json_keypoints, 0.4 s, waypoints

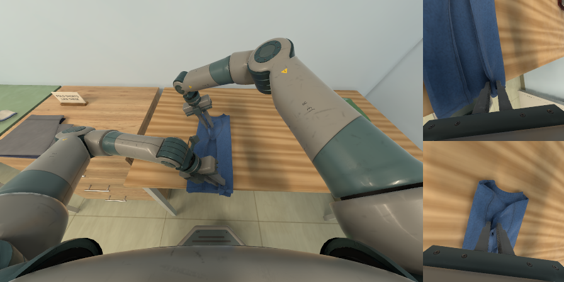R 661 12 33, 0 -38 -93, 4 -93 38, 18. L 352 -31 25, 0 -54 -84, -7 -84 54, 18. Base. Head 0 52. Camera 131 2 574, 62 0 -79, 0 -100 0
{"right": {"points": [661.2, 57.2, 144.0, 660.7, 29.2, 25.7, 662.0, -5.7, 40.0]}, "left": {"points": [351.4, 33.4, 126.4, 350.4, -47.1, 35.4, 352.9, -15.3, 15.1]}, "base": [0.0, 0.0, 0.000], "head": [-0.001, 0.901]}

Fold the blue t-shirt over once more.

{"right": {"points": [662.5, 66.6, 161.2, 662.3, 61.2, 39.9, 662.9, 24.2, 47.4]}, "left": {"points": [317.0, 25.5, 145.9, 316.6, -30.4, 38.0, 317.9, 5.5, 26.1]}, "base": [0.1, 0.0, 0.000]}
